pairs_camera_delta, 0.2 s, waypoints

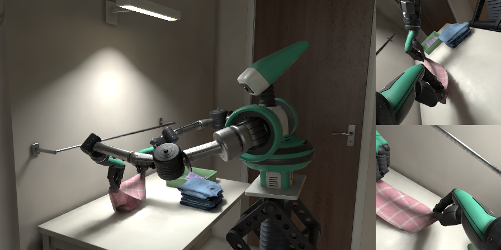R -214 216 1525, -19 98 8, -87 -21 44, 0, tips 16 41 124, 22 51 126, 7 50 126, -12 47 122, -28 49 109. L -284 243 1346, 1 98 21, -56 18 -81, 0, tips 15 -30 123, 21 -44 123, 4 -46 125, -13 -47 122, -27 -49 109. Base. Camera 1414, 1 -99 -15

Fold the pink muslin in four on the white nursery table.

R: position x=-4 y=-24 z=-7 rotation rx=+0.0 ry=+0.0 rz=+0.4 thumb thumb_x=+4 thumb_y=+38 thumb_z=-22 index index_x=-3 index_y=-22 index_z=-12 middle middle_x=-2 middle_y=-12 middle_z=-6 ring ring_x=+0 ring_y=+0 ring_z=+0 little little_x=+0 little_y=+1 little_z=+0 | L: position x=-9 y=-24 z=-6 rotation rx=+0.4 ry=-2.6 rz=-0.2 thumb thumb_x=+2 thumb_y=-13 thumb_z=-3 index index_x=+0 index_y=+5 index_z=-2 middle middle_x=+0 middle_y=+3 middle_z=-2 ring ring_x=+0 ring_y=-1 ring_z=+0 little little_x=+0 little_y=-1 little_z=+0 | base forward=+0 left=+0 turn_left=+0.0
